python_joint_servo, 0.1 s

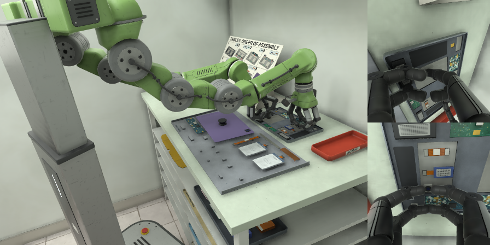R joints 26 42 18 47 132 130 40, 611 -460 12, 5 -4 -100, 39 92 -2, 8, tips 19 -12 131, 18 11 132, -18 6 129, -18 -6 129. L joints -44 57 -2 44 158 79 -11, 606 -312 17, 36 -36 -86, 74 -45 50, 0, tips 0 0 147, 18 -11 108, -18 -11 108, -18 11 109. Torso joints 642. Base. Camera -306 -848 540, 58 68 -45, 72 -68 -12
right.servo_j([0.451, 0.725, 0.317, 0.820, 2.308, 2.261, 0.694])
right.gripper.move(0.008)
right.move_thumb(0.019, -0.012, 0.131)
right.move_index(0.018, 0.011, 0.132)
right.move_middle(-0.018, 0.006, 0.129)
right.move_ring(-0.018, -0.006, 0.129)
left.servo_j([-0.768, 0.989, -0.042, 0.759, 2.753, 1.384, -0.199])
left.gripper.move(0.000)
left.move_thumb(0.000, 0.000, 0.147)
left.move_index(0.018, -0.011, 0.108)
left.move_middle(-0.018, -0.011, 0.108)
left.move_ring(-0.018, 0.011, 0.109)
torso.move(0.642)
base.move(0.000, 0.000, 0.000)

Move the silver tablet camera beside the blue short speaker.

right.servo_j([0.452, 0.735, 0.305, 0.811, 2.316, 2.249, 0.702])
right.gripper.move(0.000)
right.move_thumb(0.019, -0.001, 0.124)
right.move_index(0.018, -0.005, 0.121)
right.move_middle(-0.018, -0.007, 0.121)
right.move_ring(-0.018, 0.006, 0.122)
left.servo_j([-0.767, 1.026, -0.080, 0.690, 2.775, 1.332, -0.181])
left.move_thumb(0.003, 0.003, 0.150)
left.move_index(0.018, -0.012, 0.108)
torso.move(0.641)
